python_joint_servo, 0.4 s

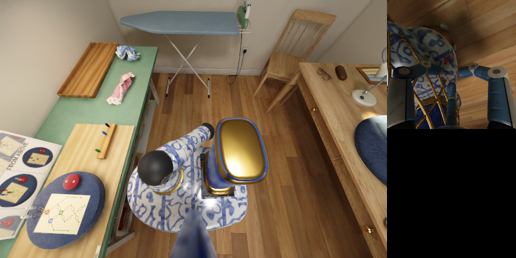R joints 136 117 26 93 -142 39 150, 48 -234 379, 0 -1 -100, -86 -52 0, 33, tips 0 -29 134, 19 11 131, -19 12 132. Torso joints 520. Base. Head -92 63. Camera -62 88 1524, -1 -45 -89, -100 3 0
arm.servo_j([2.366, 2.034, 0.451, 1.627, -2.479, 0.675, 2.612])
arm.gripper.move(0.033)
arm.move_thumb(0.000, -0.029, 0.134)
arm.move_index(0.019, 0.011, 0.131)
arm.move_middle(-0.019, 0.012, 0.132)
torso.move(0.520)
base.move(0.000, 0.000, 0.000)
head.move(-1.601, 1.099)

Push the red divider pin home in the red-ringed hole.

arm.servo_j([2.376, 2.035, 0.436, 1.641, -2.507, 0.687, 2.617])
arm.move_thumb(0.000, -0.024, 0.133)
arm.move_index(0.021, 0.012, 0.133)
arm.move_middle(-0.021, 0.012, 0.133)
